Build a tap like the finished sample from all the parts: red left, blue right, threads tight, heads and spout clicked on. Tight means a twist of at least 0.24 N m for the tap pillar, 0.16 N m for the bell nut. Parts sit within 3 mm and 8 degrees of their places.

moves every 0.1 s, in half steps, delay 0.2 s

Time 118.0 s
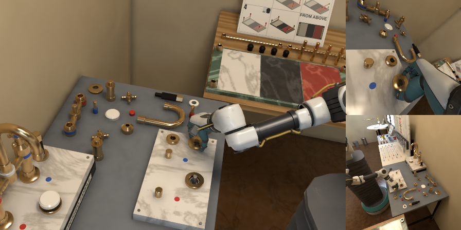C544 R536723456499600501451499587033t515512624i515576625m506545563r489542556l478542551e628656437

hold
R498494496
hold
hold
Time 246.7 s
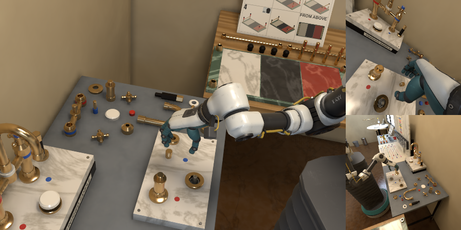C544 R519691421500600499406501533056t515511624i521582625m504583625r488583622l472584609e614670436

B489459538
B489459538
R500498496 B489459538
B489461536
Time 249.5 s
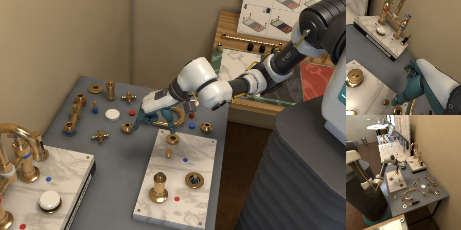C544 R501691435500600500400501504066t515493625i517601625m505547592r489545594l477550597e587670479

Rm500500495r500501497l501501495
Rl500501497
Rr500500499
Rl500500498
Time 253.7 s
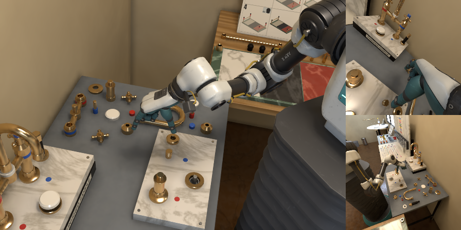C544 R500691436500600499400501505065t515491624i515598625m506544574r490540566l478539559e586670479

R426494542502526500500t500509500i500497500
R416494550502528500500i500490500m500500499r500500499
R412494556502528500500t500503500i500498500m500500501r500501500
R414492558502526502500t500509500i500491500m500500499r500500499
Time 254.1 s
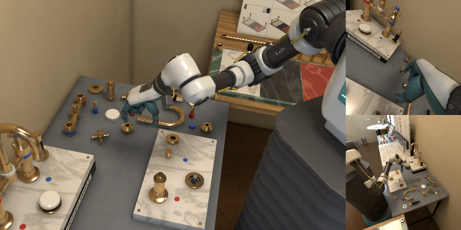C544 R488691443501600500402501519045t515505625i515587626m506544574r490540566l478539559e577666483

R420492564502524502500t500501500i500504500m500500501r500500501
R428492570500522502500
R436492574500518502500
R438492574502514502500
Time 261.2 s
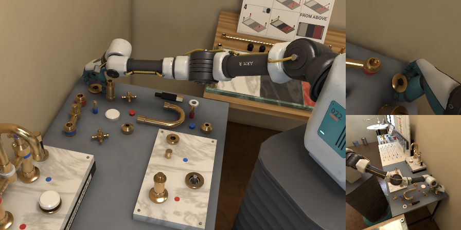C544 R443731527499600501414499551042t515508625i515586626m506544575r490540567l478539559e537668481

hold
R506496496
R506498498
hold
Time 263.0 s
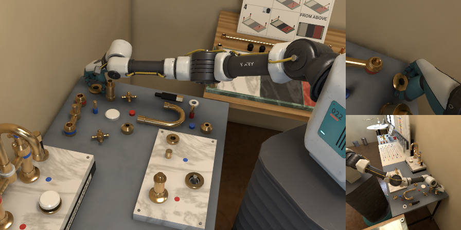C544 R443731526499600500414499551034t515513625i515580626m506544575r490540566l478539559e539668482

Rt500515498i501486498m500500497r500500497l501500497
Rm500500497r500500497l501500497
Rm500500497r500500497
Rm500500497r500500497l500500498
hold
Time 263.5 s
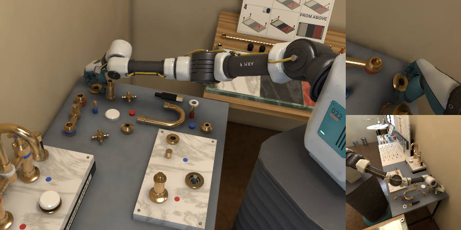C544 R443731526499600500414499551033t515513624i515578625m506544570r490540562l479539555e539668482

R506492498m500500497r500501497l500501498
hold
R504490498m500500497
Rm500500497r499501499l500501499
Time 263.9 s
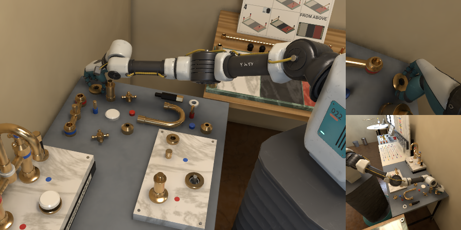C544 R443731526499600500414499551033t515513624i515578625m506544567r491540558l479540553e539669482

Rt501509499i501493499m500501498
Rt501507499i501493499m500501500r499502500l500501500
Rt501508499i501492499
Rt501509499i501491499r500501500
Rt501510499i501490498m500500499r500501499
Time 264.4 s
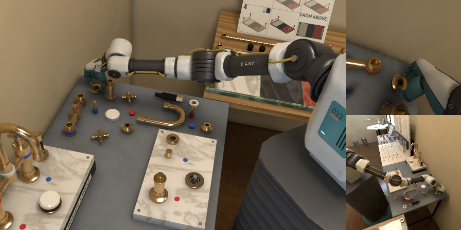C544 R443730526499600501414499551024t515519624i515572625m506544563r490541557l479541552e539668482

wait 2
Rt501508499i501492499m500500501
Rt500501500i500501500m500499505r500499502l500500502
Rt500492501i500510501m500500506r500498506l501498506
Rt500489500i500514500m500498508r500498508l500499504
Rt500488500i500514500m500500507
Rt500491500i500507500r500499503l500500502
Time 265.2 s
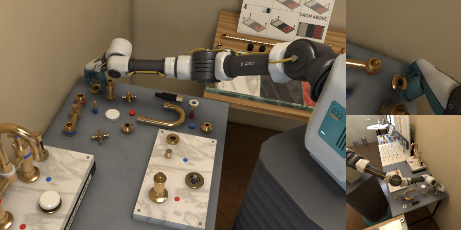C544 R443730526499600501414499551025t515519624i515573625m506544567r490542559l479541554e539668482

Rt500497500i500501500r500500502
Rt500501500i500499500m500500501
R506494498l500500502
R506498498
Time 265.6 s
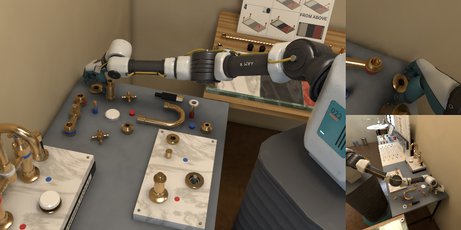C544 R443731526499600500414499551044t515506624i515586625m506544574r490540566l479540558e539668482

R506500498
R504502496
R504500498l500499500
hold
hold
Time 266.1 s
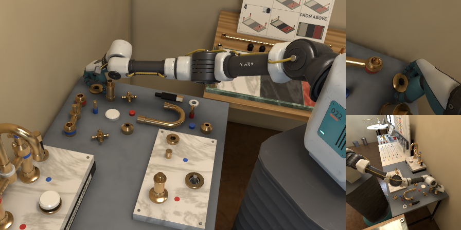C544 R443731526499600501414499551041t515508624i515585625m506544575r490541566l478540560e539669482

hold
Rt500512500i500488500
hold
Ri500488500
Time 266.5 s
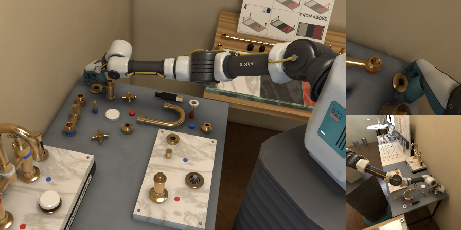C544 R443731526499600500414499551042t515508624i515585625m506544575r490541566l478539560e538668481

Rt500499500i500499500
Rt500506500i501493499m500500498r500500499l501501499
Rt501512499i502487498m500500497r500500497l501500497
Rt501517498i502484497m500500497
Rm500500497r500500497l501500497
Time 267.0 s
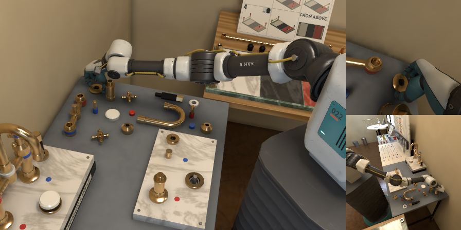C544 R443731526499600500414499551034t515511624i515577626m506544574r490541566l478539559e538668481

Rt501519498i501484497m500500497r500500497l501501497
Rt501518498m500500497
Rm500500497r500500497l500500498
Rm500500497r500500497l500500498
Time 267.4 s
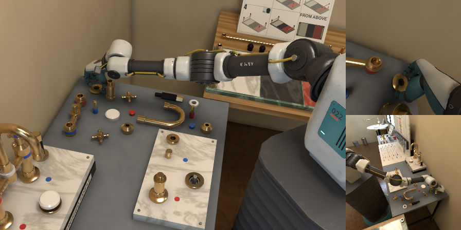C544 R443731526499600500414499551033t515512624i515576625m506544570r490540562l479540555e538668481

hold
Rm500500497r500501497l500501498
R504502496
R504506496
R504508496m500501498r500501499l500501499
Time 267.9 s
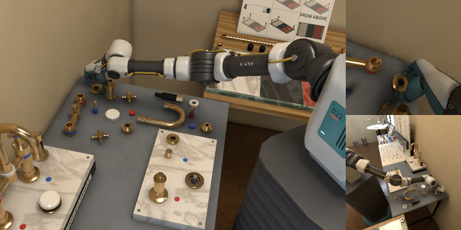C544 R443731526499600500414499551033t515512624i515575625m506544565r490541558l479540552e538668481

R506510496
R506514496
Rr499501499
hold
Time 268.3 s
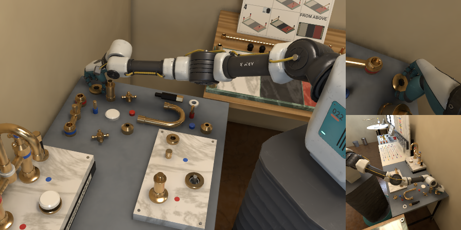C544 R443731526499600500414499551033t515512624i515575625m506545563r490542557l478541551e537668481

hold
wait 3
R504506496
R504496496
R502486496502502502500
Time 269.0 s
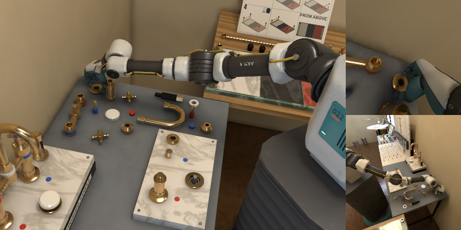C544 R443731526499600500414499550033t515512624i515575625m506545563r490542556l478541551e537668480

R502474494502506502500
R498452490502512502500
R496438482500516500500
R488442466500520500500
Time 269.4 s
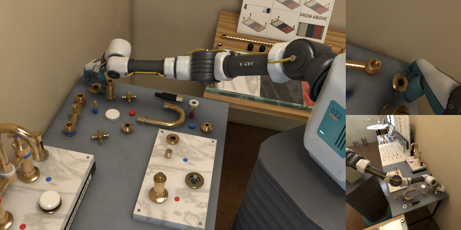C544 R443729525499600501415499553033t515512624i515575625m506545563r490542556l478541551e539668482

R482454450500522500500
R474472438500524500500
R470482434500522500500t501515497i502487497
R470494432500520500500t500509498i501493499
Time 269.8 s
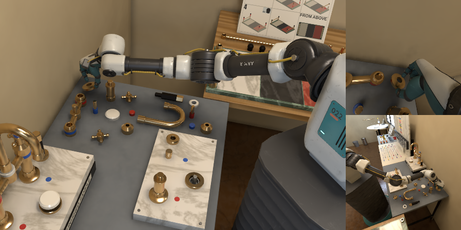C544 R439719518499600501423499564015t516524623i516564623m506545563r490542556l478541551e539668482

R476498436500518500500t499494502i498510503m500499511r501498510l501498509
R488508454500512500500
R498512476
R504510492502502500500m500500502r500500502l500500502
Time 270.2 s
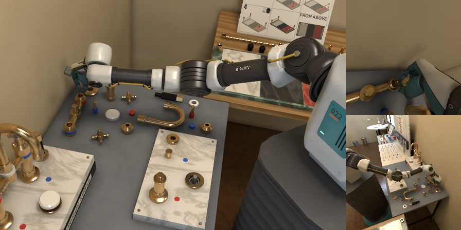C544 R433719506499600501433499574008t516530623i516562624m507543568r490541561l479540555e531669469

Rm500500501
R504496498500500500500
hold
hold
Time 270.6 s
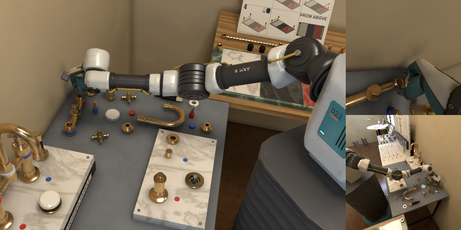C544 R433721504499600501434499575018t515524624i515570625m507543574r490540566l479539560e529670465

hold
hold
R504496500
R504496502
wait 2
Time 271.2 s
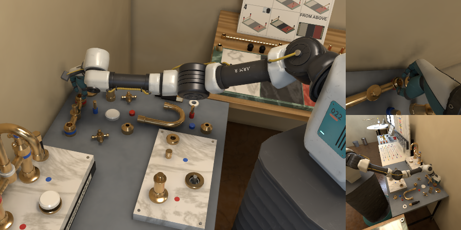C544 R433721504499600501434499575018t515523624i515570625m507543574r490540566l479539560e529670465

hold
R506490500t500503500i500497500
R506486504t500508498i501492498m500500499r500500499l500500499
R508478506t500503499i500497499m499500500r499500500l500499500
R510472506t501508498i501492498m500500498r500500499l500500499
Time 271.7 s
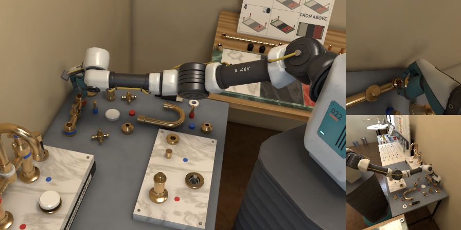C544 R433721505499600501434499575016t515525624i515569625m507543574r490540566l479539560e529669465

R510474504t500500501i500501501m500500501r500500501l500500501
R510480504t501505499i501495499m500500499r500500499l500501498
Rt500510497i501490497m500500497r500500497l500500497
Rt500497501i499503501m500500501r500500501l500500501
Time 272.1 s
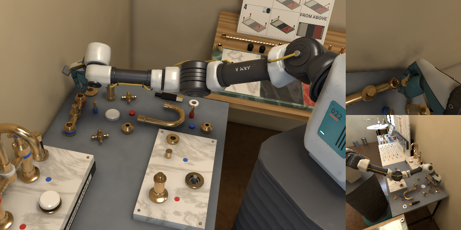C544 R434717506499600501434499575008t515531623i516563624m506543573r490540565l479539559e530669468

Rl500500502
Rm500500502r500500502l500500502
Rm500500501r500500501
hold
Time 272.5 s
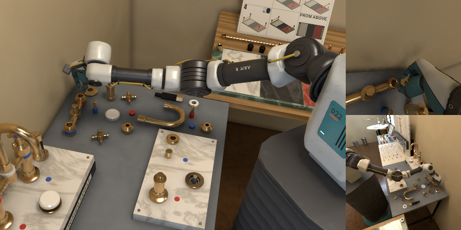C544 R434716506499600501434499575009t515530624i515564625m506543574r490540566l479539559e531669469

R504494498
hold
R504492498e498508504
Re498516508
Re500524512
Re498524514
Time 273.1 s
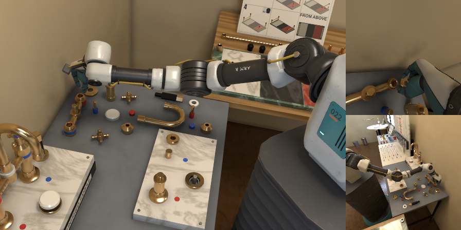C544 R434716506499600501434499575012t515528624i515566625m507543574r490540566l479539559e531670470

Re498526516
R504492500e496530516
Re496532518
Re496532518
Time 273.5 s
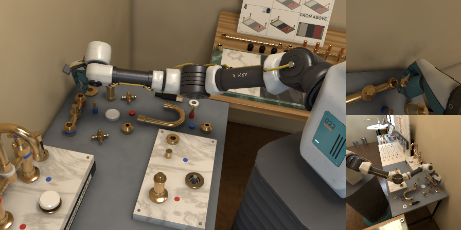C544 R434716506499600501434499575012t515528624i515566625m507543574r490540566l479539559e531675472

Re494530516
Re494530516
Re494530516
R504496498e494526514
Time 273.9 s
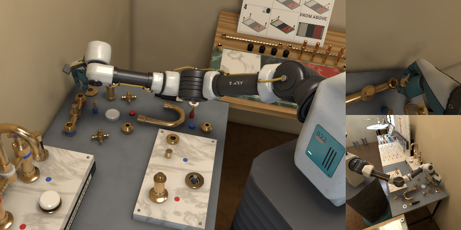C544 R434716506499600501434499575012t515528624i515566625m507543574r490540566l479539559e531682476

Re494522510
Re494518508
R504496500e494516506
Re494512502
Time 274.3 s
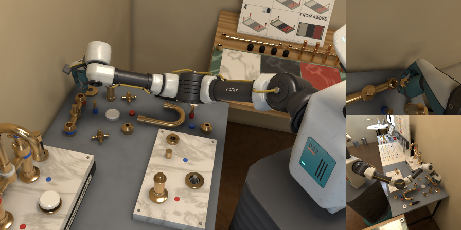C544 R434716506499600501434499575012t515528624i515566625m507543574r490540566l479539559e530688480

hold
hold
hold
hold
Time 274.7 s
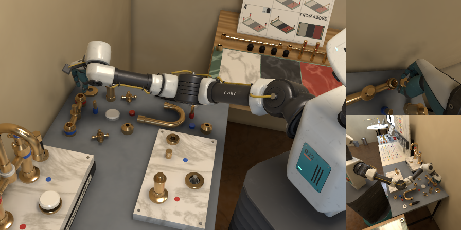C544 R434716506499600501434499575012t515528624i515566625m507543574r490540566l479539559e530690481

hold
hold
R502498506500502500500
R502498518498504500500
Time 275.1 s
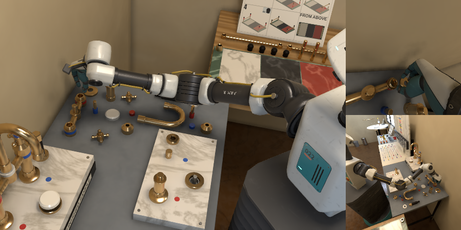C544 R434716506499600501434499575012t515528624i515566625m507543574r490540566l479539559e530690481

R504498534496510498500
R506500548496512496500
R508512558496512496500
R508526560496510498500
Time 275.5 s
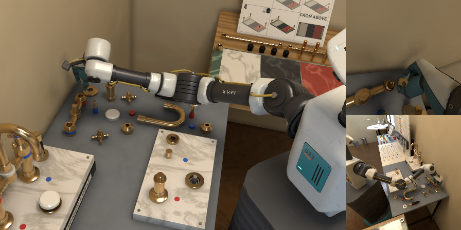C544 R434716511501600499437501578012t515528624i515566625m507543574r490540566l479539559e529689480

R508532552498508498500
R510534540
R508526526
R508516516
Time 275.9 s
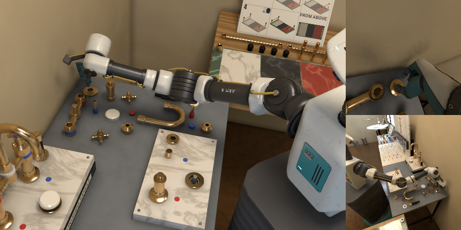C544 R435722522503600496442505581012t515528624i515566625m507543574r490540566l479539559e525686478

R506506506
hold
hold
hold
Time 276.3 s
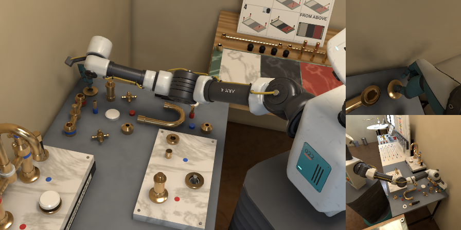C544 R435726525503600497442504581012t515528624i515566625m507543574r490540566l479539559e525685478

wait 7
R506496498
R506498498
R506500500
R508504500
R508504500
R508504502
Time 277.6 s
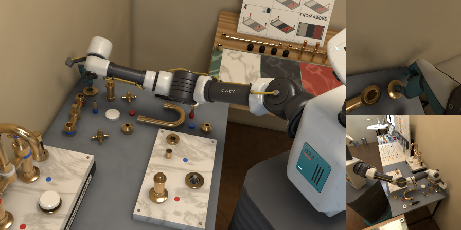C544 R435726525503600497442504582012t515528624i515566625m507543574r490540566l479539559e525686478

hold
R506500500
hold
hold
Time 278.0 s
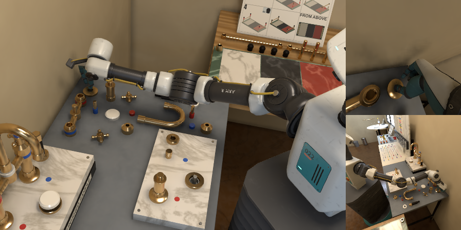C544 R436728526503600497442504582012t515528624i515566625m507543574r490540566l479539559e525686478

hold
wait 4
R504498496504500504500
R504500494506500506500
R506504494506500506500
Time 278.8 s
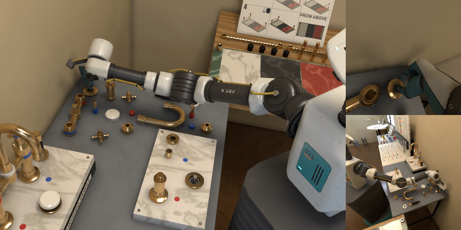C544 R436728526503600497442504582012t515528624i515566625m507543574r490540566l479539559e525686478

R506506498506500504500
R506508498
R504508498
R504506498
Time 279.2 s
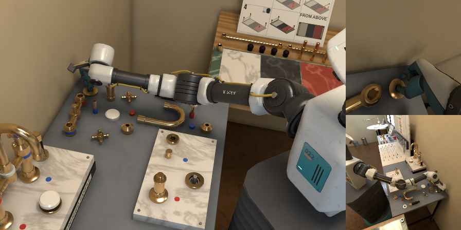C544 R436730526500600501442499582012t515528624i515566625m507543574r490540566l479539559e528689480

R504504498
R506502498
hold
hold
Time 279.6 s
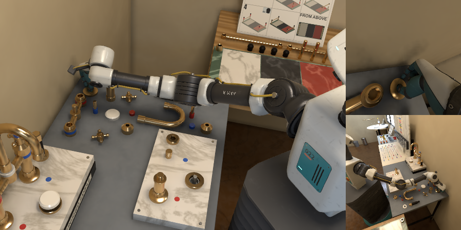C544 R436731525499600501442498581012t515528624i515566625m507543574r490540566l479539559e528690480

Rt499499500
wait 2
Rt499504500i500495500
Rt500504500
Ri501494500
Rt500505500i501494500
Rt500506500i500499500
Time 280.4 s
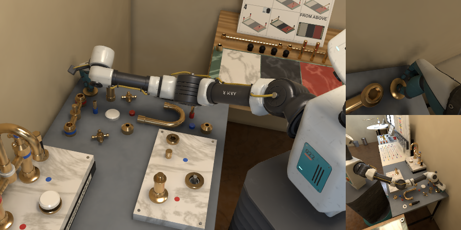C544 R436731525499600501442499581010t515528624i515563626m507543574r490540566l479539559e528690480

hold
hold
Rt500507498i501493498m500500499r500500499
Rt501511497i502489497m500500497r500500497l500500498
Rt501513496i502488496l501500497
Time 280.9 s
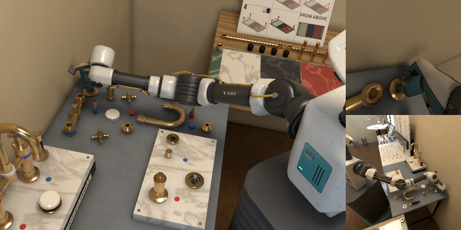C544 R436731525499600501442499581007t515530625i515560626m507543574r490540566l479539559e528690479

Ri502490497m500500497r500500497
Rm500500497r500500497l501501497
Rm500500497r500500497
Rm500500497r500500497l500500498
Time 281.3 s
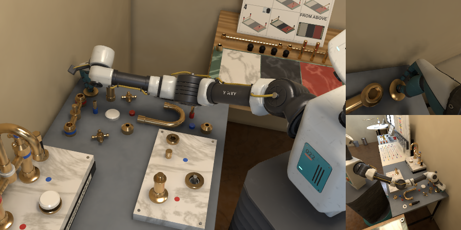C544 R436731525499600501442499581005t515530625i516557625m507543571r490540563l479539557e528690479

Rm500500497r500500497l500500498
hold
R504498500m500500497r500501497l500501498
R504494500
R504486500
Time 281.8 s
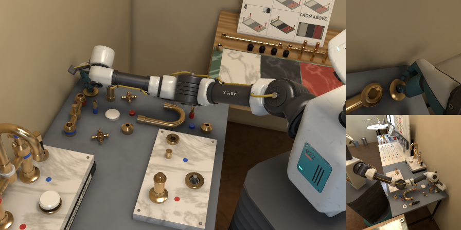C544 R436731525499600501442499581005t516530625i517557625m507543567r490540559l479540553e528690479

R506480498m500501498r499501499l500501499
R506480498t501509498i500493498
Rt501504499i500498500m500501500r499502500
Rt500501500i500499500
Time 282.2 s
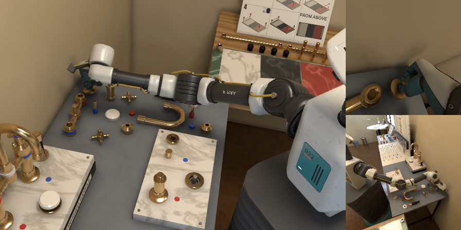C544 R436729526499600502442498582000t516536623i517552624m507544564r490541557l479541552e529689480

Rt500503499i501497499r500501500
Rt499501501i500499501m499499510r501498509l501497508
hold
Rt499501501
R506494498t500489500i498514500m500500503l500500502
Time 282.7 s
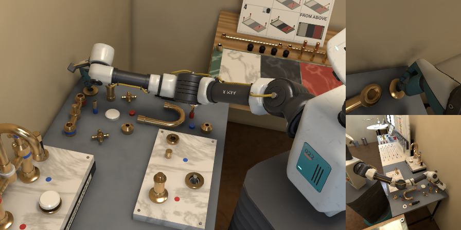C544 R436729525499600501442498581000t516539623i517551624m507544566r490542558l479541553e529689481

R504492498t500489500i498515500
R504488498i498513500
R506488500502500502500
R506490500504500504500
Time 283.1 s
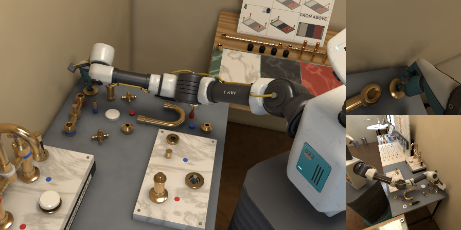C544 R436729525499600501442498581001t515534624i516557625m506543574r491540566l479539559e529689481

R506494502
R506500500
R506506500
R504510498
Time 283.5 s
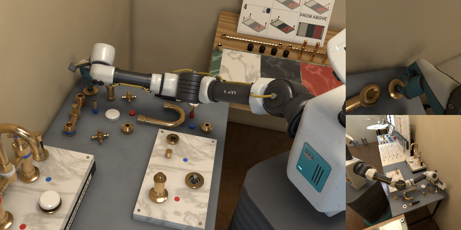C544 R436728526498600503442496581012t515527624i515566625m506543575r491540566l479539559e530689482

R504512500
R504508498
hold
hold
